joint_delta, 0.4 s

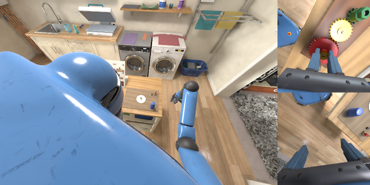R joints -35 35 81 0 -115 35, 524 92 238, 0 0 -100, 0 100 0, 94. L joints 78 9 88 0 -97 -105, 169 621 61, 0 0 -100, 45 89 0, 24. Torso joints 832. Base. Camera 78 53 886, 38 42 -83, 74 -67 0

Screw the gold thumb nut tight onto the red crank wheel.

R500500499500500500500 L499500500500501496515 B500500500
